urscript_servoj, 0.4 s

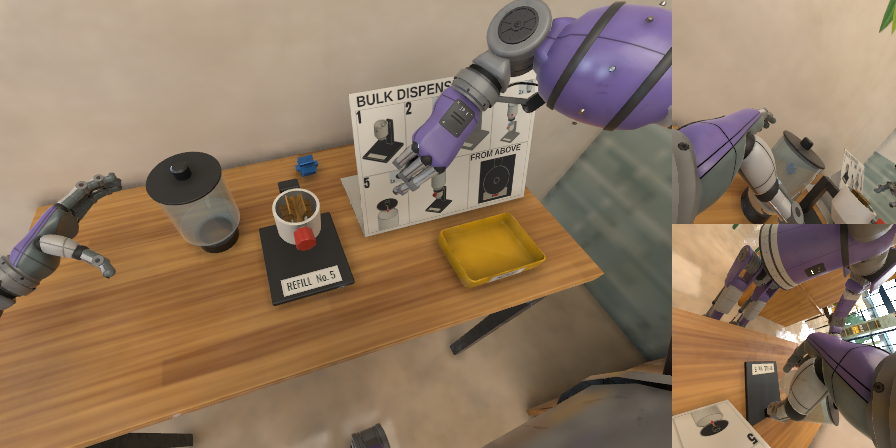R joints 72 74 -59 100 124 -79 -121, 402 -266 1019, 34 29 -89, -66 75 0, 33, tips 15 14 124, 15 80 125, 6 44 74, -10 40 66. L joints 44 49 -40 70 -20 52 143, 513 194 982, -8 -98 -18, -97 12 -21, 96, tips 15 37 107, 21 -130 107, 4 -130 108, -12 -131 104. Torso joints 493. Base. Head -22 55. Camera 119 -27 1375, 54 -21 -82, -37 -93 0
servoj([1.2580, 1.2844, -1.0229, 1.7520, 2.1624, -1.3845, -2.1076]) # right
rq_move(167) # right
set_thumb([0.015, 0.014, 0.124]) # right
set_index([0.015, 0.080, 0.125]) # right
set_middle([0.006, 0.044, 0.074]) # right
set_ring([-0.010, 0.040, 0.066]) # right
servoj([0.7737, 0.8500, -0.7016, 1.2177, -0.3568, 0.9089, 2.4990]) # left
rq_move(0) # left
set_thumb([0.015, 0.037, 0.107]) # left
set_index([0.021, -0.130, 0.107]) # left
set_middle([0.004, -0.130, 0.108]) # left
set_ring([-0.012, -0.131, 0.104]) # left
set_torso([0.493])
set_base([0.000, 0.000, 0.0000])
set_head([-0.3796, 0.9535])

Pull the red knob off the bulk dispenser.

servoj([1.2571, 1.2840, -1.0239, 1.7517, 2.1612, -1.3840, -2.1076]) # right
rq_move(166) # right
set_index([0.015, 0.081, 0.125]) # right
servoj([0.6843, 1.0423, -0.6295, 1.6105, -0.4813, 0.8508, 2.2852]) # left
set_thumb([0.015, 0.037, 0.106]) # left
set_ring([-0.013, -0.130, 0.104]) # left
